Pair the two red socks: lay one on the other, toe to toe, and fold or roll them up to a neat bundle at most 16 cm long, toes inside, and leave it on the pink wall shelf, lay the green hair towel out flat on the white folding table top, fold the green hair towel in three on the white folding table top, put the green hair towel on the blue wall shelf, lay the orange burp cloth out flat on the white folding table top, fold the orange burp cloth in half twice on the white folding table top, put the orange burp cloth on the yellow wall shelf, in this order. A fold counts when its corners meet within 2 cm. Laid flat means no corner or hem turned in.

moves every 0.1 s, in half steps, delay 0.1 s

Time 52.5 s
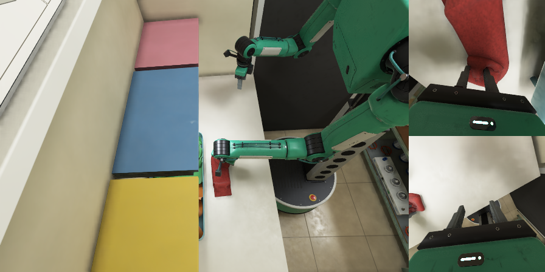C560 R533712448500600499539501592060e609692490 L509754359510598519411500545036e596695345

L502488498498498500500
L501480496497494503504
L500470492497492503500
L500460490498494500500
L499450488498494500500
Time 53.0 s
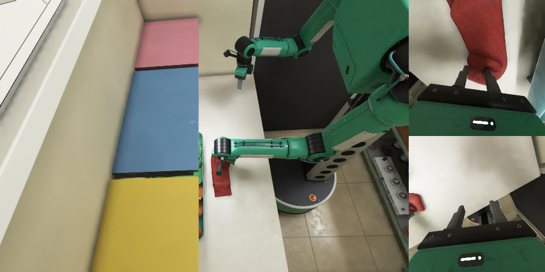C560 R533712448500600499539501592060e609692490 L508751358508598517409500542040e597695345

L499450488498494502500
L500466492498496500500
L502486498498498500505
L502498500500500500500
L502500500500500500497
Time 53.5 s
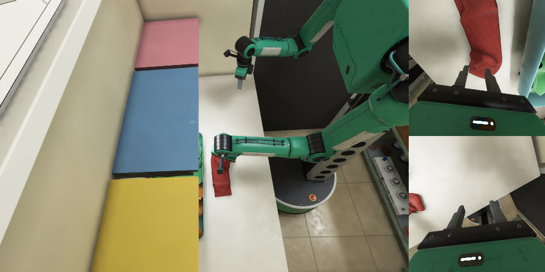C560 R533712448500600499539501592060e609692490 L508741356506599516408500539045e597695345

hold
hold
hold
L512508508494494501500
L522516516489486505503
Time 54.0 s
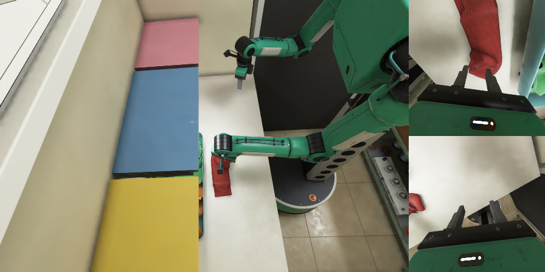C560 R533712448500600499539501592060e609692490 L508742356506599516408500538042e597695345

L525522519485480505500
L522522516485480505500
L515524511485480505500
L510526506485482505500
L505528503
